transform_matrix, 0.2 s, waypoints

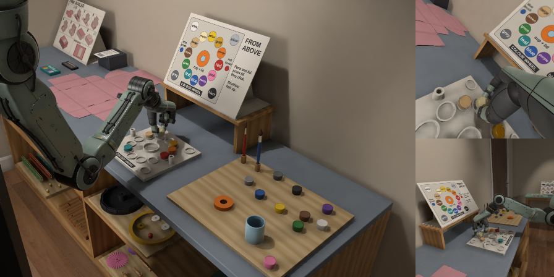R 300 554 51, 1 3 -100, 39 92 4, 13, tips 19 33 148, 21 77 150, 8 54 76, -13 52 67. Base. Camera 554 -799 831, -5 86 -51, 100 7 2
matrix: -0.919 0.394 0.012 0.300 0.395 0.918 0.035 0.554 0.003 0.037 -0.999 0.051; gripper: 0.013; thumb: 0.019 0.033 0.148; index: 0.021 0.077 0.150; middle: 0.008 0.054 0.076; ring: -0.013 0.052 0.067
base: 0.000 0.000 0.000

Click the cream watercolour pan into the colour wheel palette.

matrix: -0.919 0.395 0.012 0.300 0.395 0.918 0.036 0.554 0.003 0.038 -0.999 0.043; gripper: 0.000; thumb: 0.022 0.053 0.142; index: 0.024 0.058 0.144; middle: 0.008 0.054 0.075
